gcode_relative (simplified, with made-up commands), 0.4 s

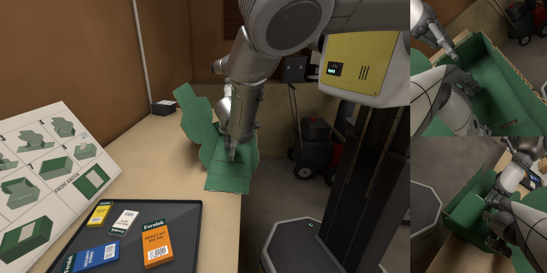R 367 -306 945, -10 -24 -97, 37 89 -26, 0, tips 30 104 101, 29 152 108, 6 37 82, -11 34 77. L 431 -121 868, 1 -1 -100, 29 96 -1, 67, tips 12 -10 134, 25 -93 135, 6 -93 135, -11 -93 132. Camera 636 527 1263, -14 -89 -43, -98 17 -4

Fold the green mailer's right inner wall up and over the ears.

T1 G91 G1 X0.6 Y-0.1 Z1.7 A3.5 B-1.5 C0.3 S0.0
T2 G91 G1 X0.0 Y0.0 Z0.0 A0.0 B0.0 C0.0 S64.3
T2 M100 (thumb) 0.1 0.5 -1.8
